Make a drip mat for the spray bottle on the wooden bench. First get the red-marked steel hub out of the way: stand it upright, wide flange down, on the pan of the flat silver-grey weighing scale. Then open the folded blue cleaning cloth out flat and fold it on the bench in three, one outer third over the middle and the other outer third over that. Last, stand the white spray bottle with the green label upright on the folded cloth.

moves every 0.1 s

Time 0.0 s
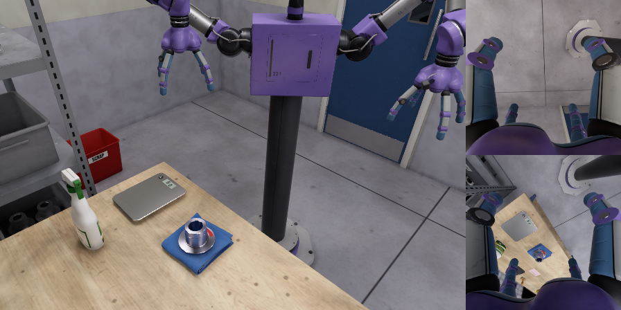C535 R457615524500600500584500446196t500390679i609500679m500609679r391500679 L657634490500600500400500506195t500610679i610500679m500390679r390500679

Rt500501500i499500500m500499500r501500500
R499502493499500499500t500512500i488500500m500488500r512500500
R497505482498499497500
R497508471496497495500t500510499i489500499m500490499r510500499
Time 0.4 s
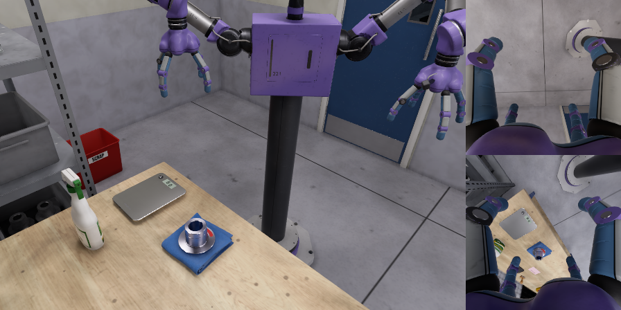C535 R457616519503600498585497447177t500402679i598500679m500598679r402500679 L657634490500600500400500506195t500610679i610500679m500390679r390500679

R497510464495496493500t500506499i490500499m500490499r510500499
R498512458494496490500t500505500i489500500m500489500r511500500
R500514452493495487500t500505500i488500500m500488500r512500500
R502514450491494486500t500507500i487500500m500487500r513500500
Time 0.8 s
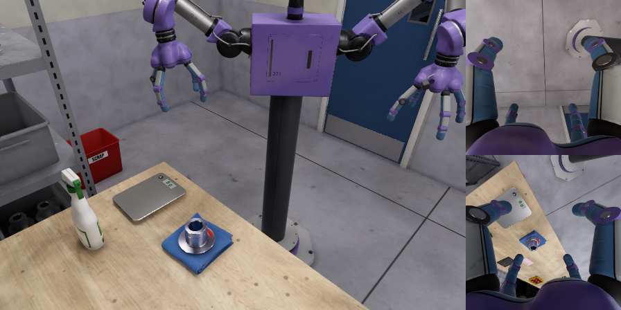C535 R456622500519598491586479454156t500409679i584500679m500584679r416500679 L657634490500600500400500506195t500610679i610500679m500390679r390500679

R504514451490494485500t500508500i488500500m500488500r512500500
R504514453489495485500t500509500i488500500m500488500r512500500
R505514455488495485500t500509500i488500500m500488500r512500500
R505513458487496485500t500509500i488500500m500488500r512500500
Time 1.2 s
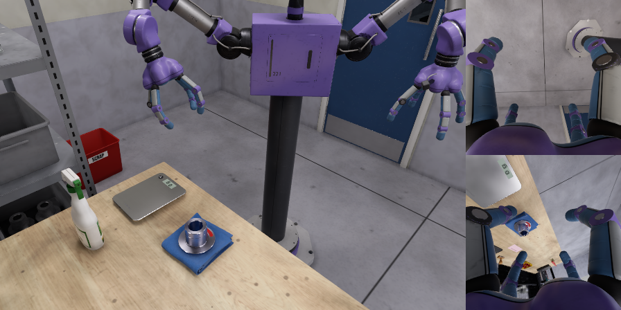C535 R459627480540589479583455466129t500421679i569500679m500569679r431500679 L657634490500600500400500506195t500610679i610500679m500390679r390500679

R504513461486497486500t500509500i489500500m500489500r511500500
R502515463486499487500t500509500i495500500m500495500r505500500
R501516465485500487500t500511500i496500500m500496500r504500500
R499518468484501488500t500512500
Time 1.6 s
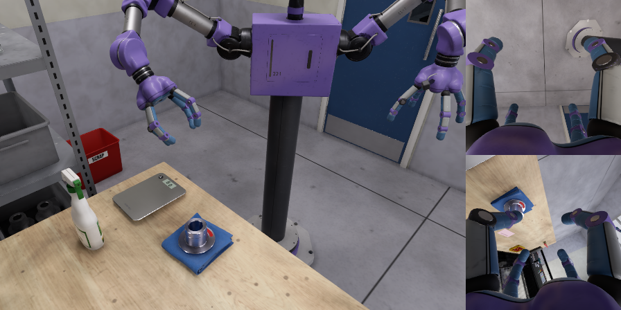C535 R460633464557574464573435480108t500434679i561500679m500561679r439500679 L657634490500600500400500506195t500610679i610500679m500390679r390500679

R497520472483503489500t500503500i493500499m500493499r507500499
R494523475484506489500t500508499i483500497m500483497r517500497
R493525479484508490500t500503500i496500500m500496500r504500500
R492527483485510492500i506500501m500506501r494500501
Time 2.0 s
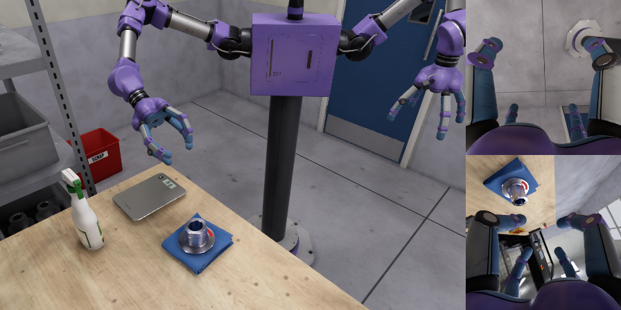C535 R458643454562555444561422491091t500441678i552500678m500552678r448500678 L657634490500600500400500506195t500610679i610500679m500390679r390500679

R492528486485511493500
R492529490486513493500
R493529493488514494500m500502500
R496527496489516495500
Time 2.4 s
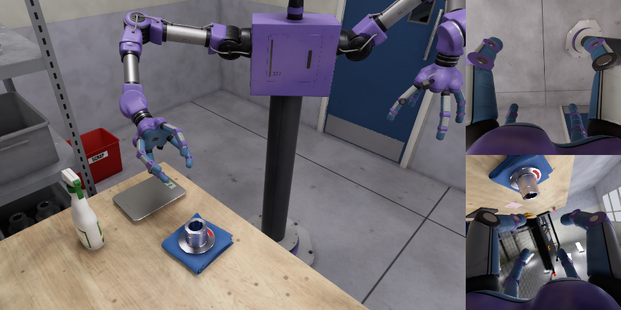C535 R454654449554538425553415496100t500440679i559500679m500560679r440500679 L657634490500600500400500506195t500610679i610500679m500390679r390500679

R499525497491517496500
R502519498492517496500
R504515499493518496500
R505511499495518497500
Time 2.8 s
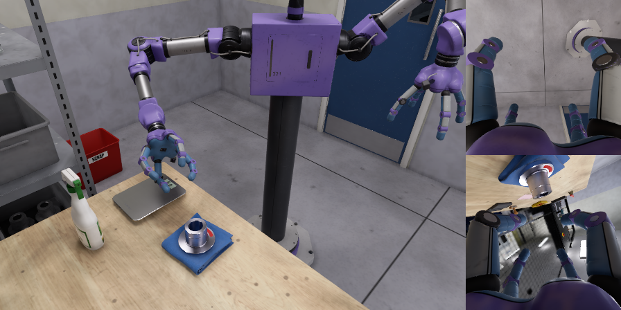C535 R454662448535526410547412492100t500440679i560500679m500560679r440500679 L657634490500600500400500506195t500610679i610500679m500390679r390500679

R505506499497518498500
R505501498498517498500
R506499498501516498500
R505497498503514499500
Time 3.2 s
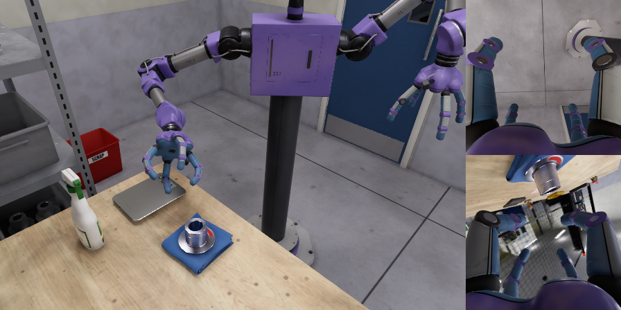C535 R454663447513525404542411482100t500440679i560500679m500560679r440500679 L657634490500600500400500506195t500610679i610500679m500390679r390500679

R504496498504513500500
R503496497506512500500
R503496496508510501500
R504497496510507502500
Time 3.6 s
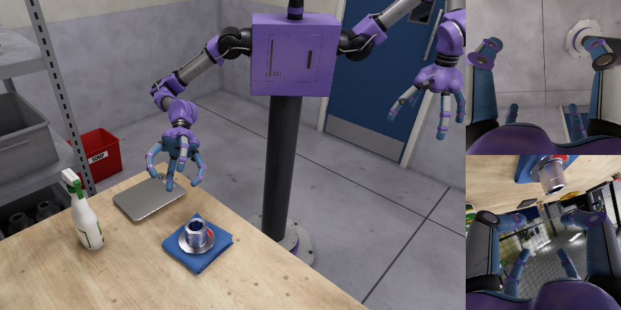C535 R455661446498535406539414467100t500441679i560500679m500560679r440500679 L657634490500600500400500506195t500610679i610500679m500390679r390500679

R503499495512504502500
R503501494514502503500
R504502493515500504500
R505503491516497504500
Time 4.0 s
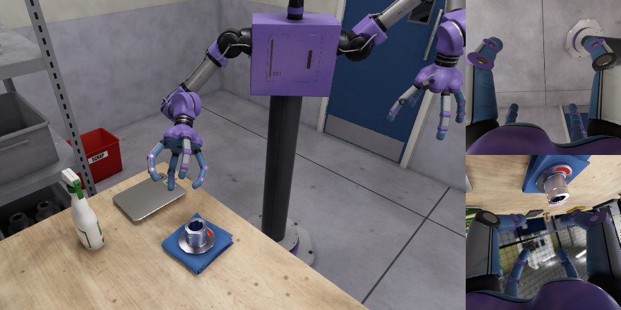C535 R457663444495553415542424450100t500441679i560500679m500560679r440500679 L657634490500600500400500506195t500610679i610500679m500390679r390500679

R505503489516495504500
R505503488516494505500
R507504486517493505500
R509504484517493505500
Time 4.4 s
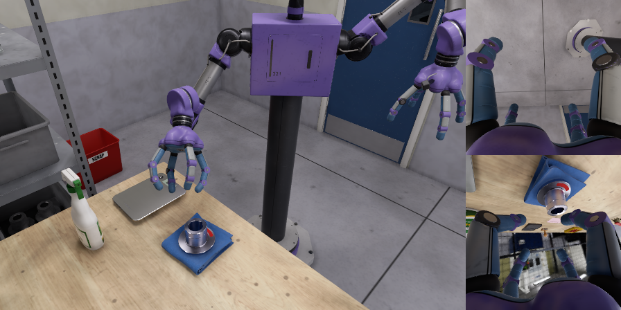C535 R459665439499571430552441439100t500441679i560500679m500560679r440500679 L657634490500600500400500506195t500610679i610500679m500390679r390500679

R511504482517494505500
R515503482517496505500
R519502483516498505500
R521500485514499505500
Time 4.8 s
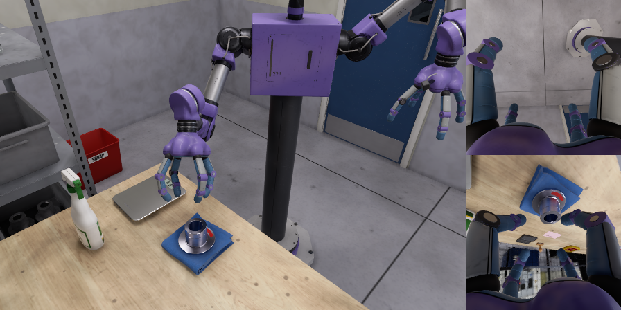C535 R466666432499586449560459431100t500441679i560500679m500560679r440500679 L657634490501600500400501506195t500610679i610500679m500390679r390500679

R520499489511501505500
R516499493507502505500
R508500497
R501500500501501501500
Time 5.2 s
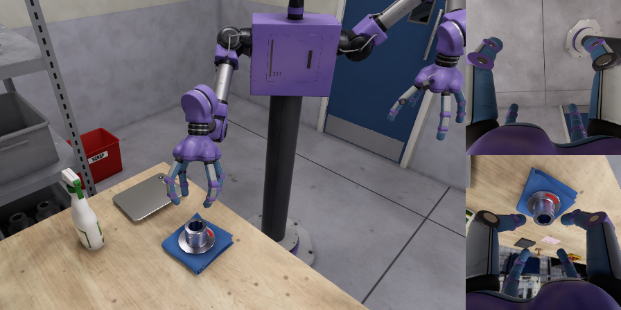C535 R471666430494590456561469427100t500441679i560500679m500560679r440500679 L657634490500600500400500506195t500610679i610500679m500390679r390500679

hold
R500500500
R500505496502500500500
R500514490507500499500
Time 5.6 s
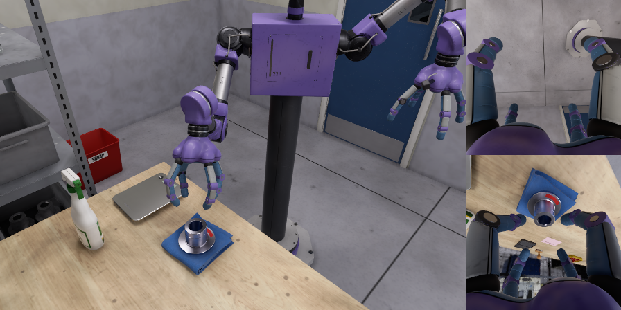C535 R471668429494591459560471426100t500441679i560500679m500560679r440500679 L657634490500600500400500506195t500610679i610500679m500390679r390500679

R500524483511500498500
R500531480514500498500
R500534483512499499500
R500532489507499500500
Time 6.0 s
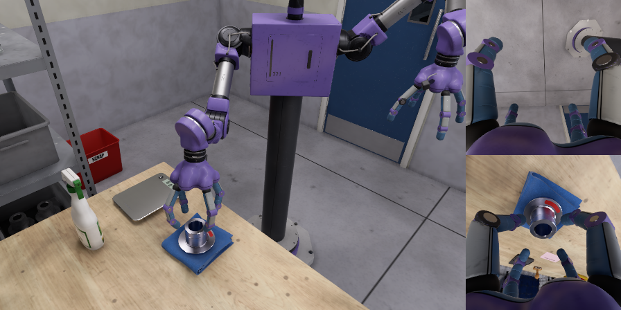C535 R471681422497597476560483422100t500441679i560500679m500560679r440500679 L657634490500600500400500506195t500610679i610500679m500390679r390500679

R500529495503500500500
R500525498
R500520500
R500510501
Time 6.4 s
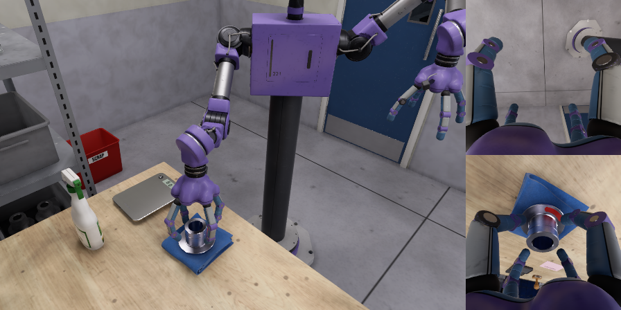C535 R471691421497598478560484422100t500441679i560500679m500560679r440500679 L657634490500600500400500506195t500610679i610500679m500390679r390500679

hold
hold
hold
Rt500504500i496500500m500496500r504500500
Rt500505500i495500500m500495500r505500500
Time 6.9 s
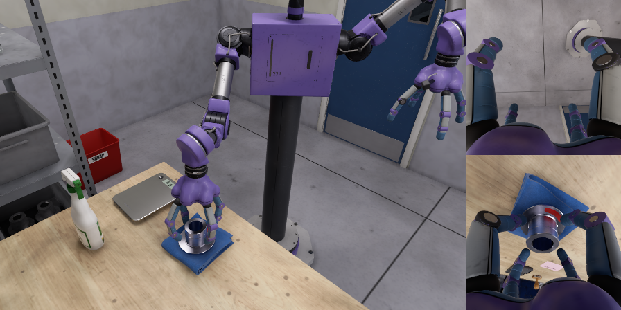C535 R471691421497597478560484422096t500443679i558500679m500558679r442500679 L657634490500600500400500506195t500610679i610500679m500390679r390500679

Rt500505500
Rt500505500i495500500m500495500r505500500
Rt500505500i495500500m500495500r505500500
Rt500505500i495500500m500495500r505500500
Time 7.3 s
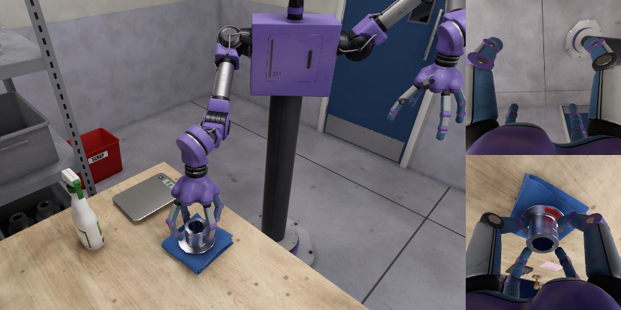C535 R471691421497597478560484422083t500449679i552500679m500552679r448500679 L657634490500600500400500506195t500610679i610500679m500390679r390500679

Rt500505500i495500500m500496500r505500500
Rt500505500i496500500m500496500r505500500
Rt500504500i496500500m500496500r505500500
Rt500504500i496500500m500496500r504500500
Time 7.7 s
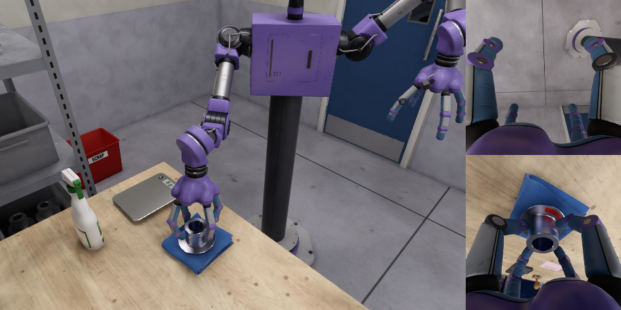C535 R471691421497597478560484422073t500455679i547500679m500547679r454500679 L657634490500600500400500506195t500610679i610500679m500390679r390500679

Rt500501500i496500500m500496500r504500500
Rt500499500i496500500m500496500r504500500
Ri496500500m500496500r504500500
Ri496500500m500496500r504500500
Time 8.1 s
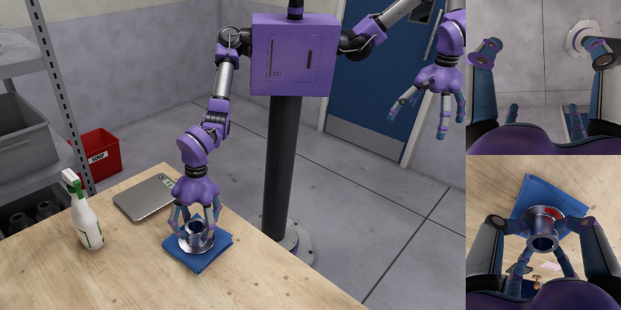C535 R471691421497597478560484422069t500454679i543500679m500542679r458500679 L657634490500600500400500506195t500610679i610500679m500390679r390500679

Ri501500500m500496500r501500500
Ri501500500m500496500r499500500
Rm500496500
Rt500503499i495500498m500496498r506500498
Rt500512496i482500494m500484494r518500494
Rt500520492i471500487m500473487r529500487
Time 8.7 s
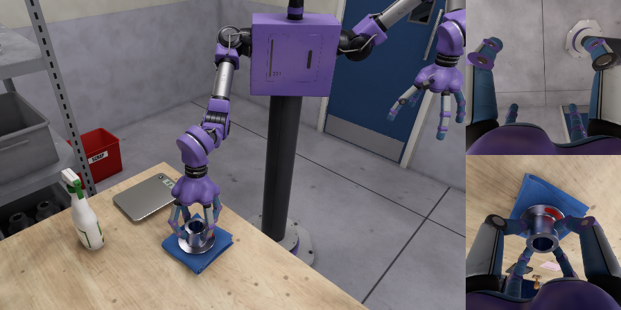C535 R471691421497597478560484422062t500456678i541500678m500538678r460500678 L657634490500600500400500506195t500610679i610500679m500390679r390500679

R500500500t500522491i468500486m500469485r532500485
Ri469500486m500470485r531500485
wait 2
R498487502
R494474505
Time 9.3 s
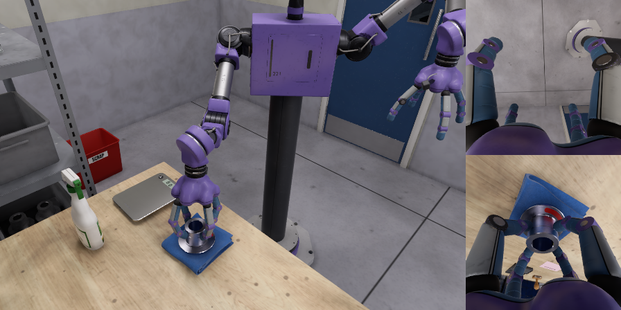C535 R471690422497598478560484422061t500457678i541500678m500537678r460500678 L657634490500600500400500506195t500610679i610500679m500390679r390500679

R487466512
R480465519
R471470528
R464481533
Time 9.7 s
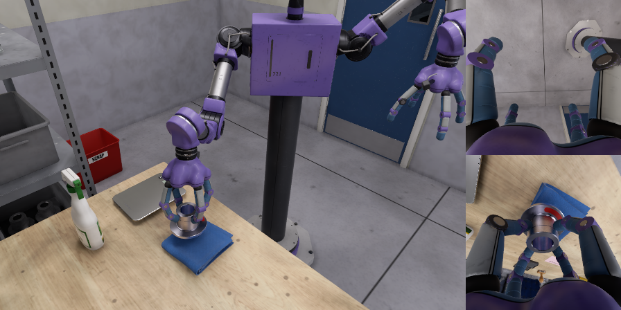C535 R463680430497597477560484422061t500457678i541499678m501537678r461500678 L657634490500600500400500506195t500610679i610500679m500390679r390500679

R461490536
R462494537
R462494537
R461494537
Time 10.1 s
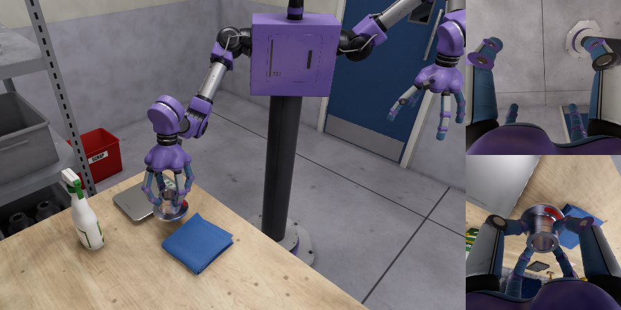C535 R447679446496597477560484422061t500456678i541499679m501537678r461500678 L657634490500600500400500506195t500610679i610500679m500390679r390500679

R461494537
R462494537
R463493536
R464494534
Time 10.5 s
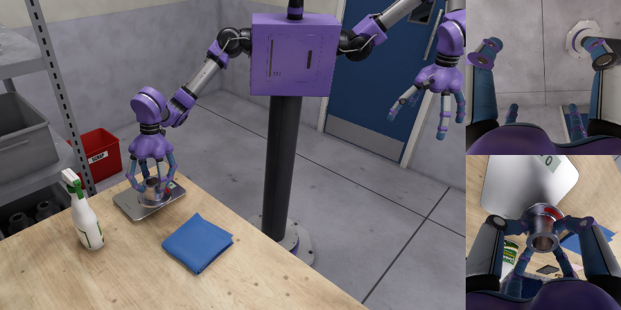C535 R432679461496597477560484422061t500456678i541499679m501537678r461500678 L657634490500600500400500506195t500610679i610500679m500390679r390500679

R468499531
R472504527
R483510518
R493513508
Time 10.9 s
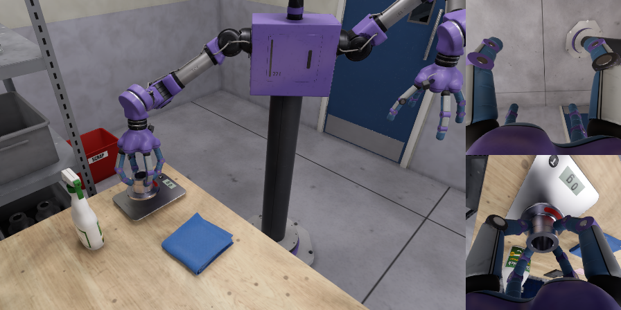C535 R420684472496597478560484422061t500456678i541499679m501537678r461500678 L657634490500600500400500506195t500610679i610500679m500390679r390500679

R500512501
R500507500
R500501501
hold
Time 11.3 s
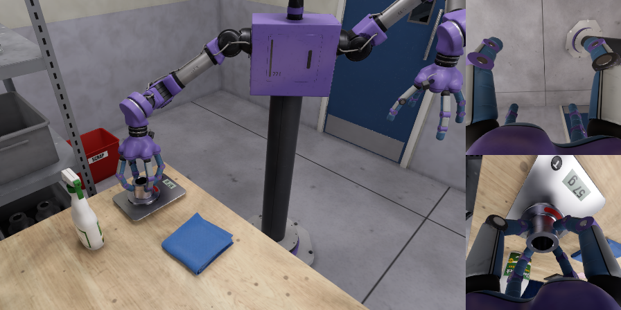C535 R420689473497597478560484422061t500456678i541499679m501537678r461500678 L657634490500600500400500506195t500610679i610500679m500390679r390500679

hold
Rt500487500i506500500m500505499r494500499
Rt500489499i505500499r495500499
Rt500489499i505501499m500505499r495501499
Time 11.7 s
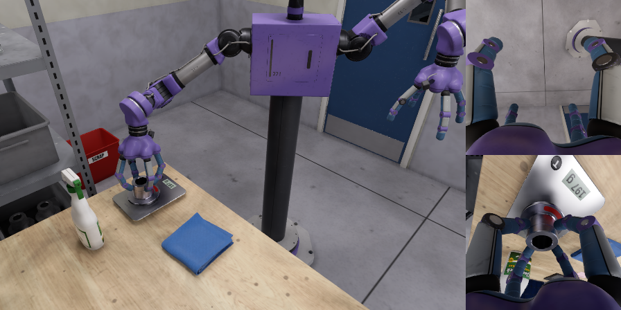C535 R420688473497597477560484422071t500448678i544499678m501539677r457499677 L657634490500600500400500506195t500610679i610500679m500390679r390500679

Rt500494500i507501499m500506499r494501499
R500507500t500499501i509500501m500508501r492500501
Rt500501501m499510502r490500501
Rt500502501i504500501m499510502r493500502
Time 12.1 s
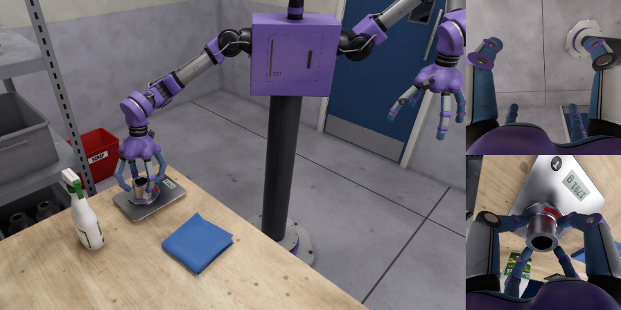C535 R420689473497597478560484422084t500444678i553499678m501548678r449500678 L657634490500600500400500506195t500610679i610500679m500390679r390500679

hold
hold
R500495500500504500500
R500488500500509500500
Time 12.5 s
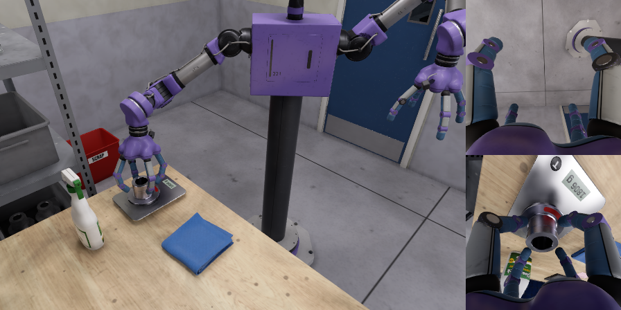C535 R420688473496597478558484420089t500445679i554499679m500554678r445500679 L657634490500600500400500506195t500610679i610500679m500390679r390500679

R501482500499513500500
R501478500498516501500
R502476500498517501500
R505476498498516501500
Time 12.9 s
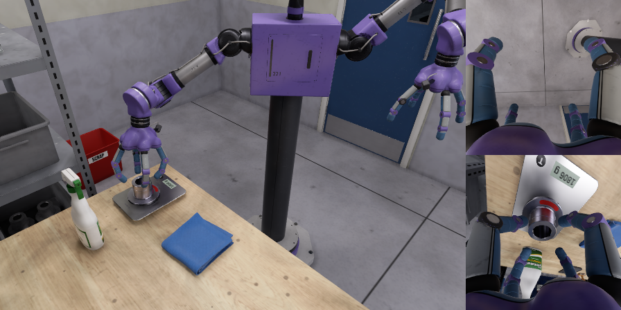C535 R420679473490597477539482410089t500445679i554499679m500554678r445500679 L657634490500600500400500506195t500610679i610500679m500390679r390500679

R518477491496510501500
R530481486494503503500
R533487485494498503500
R528492487495496503500
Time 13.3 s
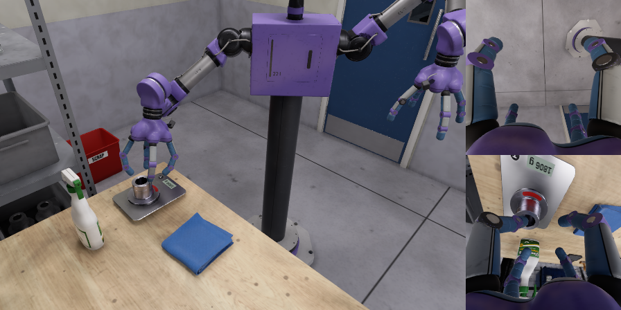C535 R431671468486594470533476409089t500445679i554499679m500554678r445500679 L657634490500600500400500506195t500610679i610500679m500390679r390500679

R515496493497497502500
R505499498
hold
hold
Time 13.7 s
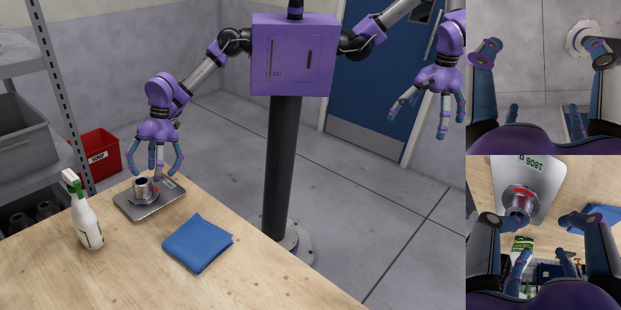C535 R434670466485593467536475410089t500445679i554499679m500554678r445500679 L657634490500600500400500506195t500610679i610500679m500390679r390500679

hold
hold
Rt500508503i495501502m500495502r487500502
hold
Rt500510502i487500497m500495502r487500501
